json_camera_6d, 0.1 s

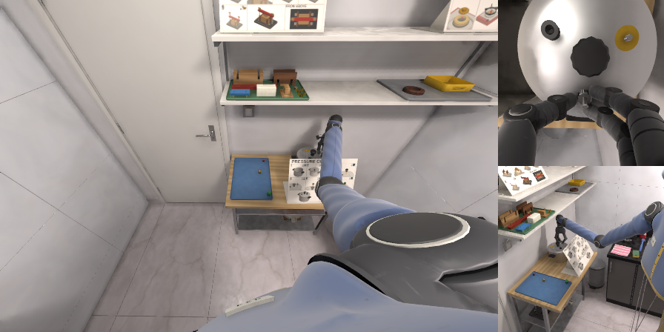R 531 -90 1207, -1 71 70, 5 -70 71, 12, tips 0 -18 175, 15 21 177, -15 13 176. Base. Head -26 44. Camera 951, 0 -71 -70
{"arm": {"position": [0.531, -0.090, 1.207], "rotation": [-0.999, -0.038, 0.031, 0.049, -0.703, 0.710], "gripper": 0.012, "thumb": [0.000, -0.018, 0.175], "index": [0.015, 0.021, 0.177], "middle": [-0.015, 0.013, 0.176]}, "base": [0.000, 0.000, 0.000], "head": [-0.452, 0.769]}

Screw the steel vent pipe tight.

{"arm": {"position": [0.531, -0.090, 1.208], "rotation": [-0.999, -0.038, 0.032, 0.050, -0.702, 0.710], "gripper": 0.016, "thumb": [0.000, -0.019, 0.175], "index": [0.015, 0.024, 0.178], "middle": [-0.015, 0.015, 0.176]}, "base": [0.000, 0.000, 0.000], "head": [-0.450, 0.769]}
